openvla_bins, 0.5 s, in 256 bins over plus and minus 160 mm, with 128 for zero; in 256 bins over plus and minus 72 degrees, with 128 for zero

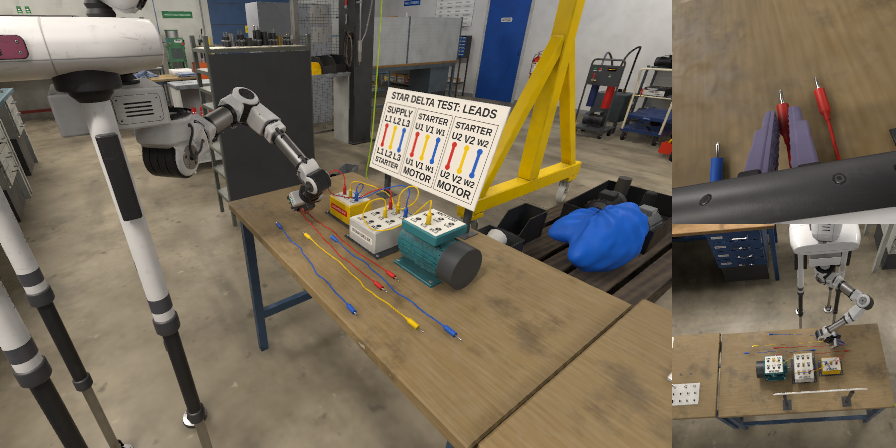R -140 -62 1315, -38 31 87, 85 -27 46, 11. Base. Camera 610, -1 -88 -47

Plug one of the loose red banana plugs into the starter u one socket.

153 107 90 120 123 94 0 128 128 128
